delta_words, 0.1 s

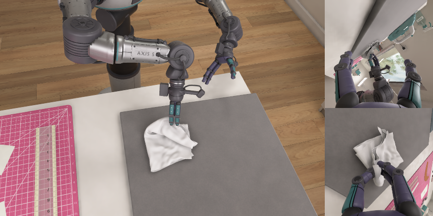R 52 598 383, -2 84 -54, -16 -54 -83, 0, tips 0 -5 97, 8 3 98, -8 2 98. L 183 590 527, -28 29 -91, 62 -67 -41, 83, tips 0 50 95, 8 -49 96, -8 -49 96. Camera 1510, 3 82 58, 100 -3 0

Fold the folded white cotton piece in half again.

R left 3 up 7 near 7 tipaway 4 cw 3 tipright 3t500511495i500492496m500490495 L right 0t500500500i500500500m500500500
